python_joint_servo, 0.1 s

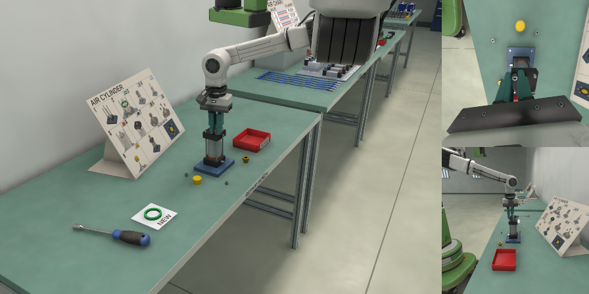R joints 58 83 -108 86 -97 71 -87, 809 -115 159, 0 0 -100, 89 46 0, 14. Torso joints 571. Base. Camera -52 676 684, 65 -61 -45, -68 -73 1
arm.servo_j([1.015, 1.443, -1.890, 1.499, -1.686, 1.247, -1.527])
arm.gripper.move(0.014)
torso.move(0.571)
base.move(0.000, 0.000, 0.000)

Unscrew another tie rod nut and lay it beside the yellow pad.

arm.servo_j([1.025, 1.417, -1.858, 1.501, -1.713, 1.279, -1.043])
torso.move(0.570)
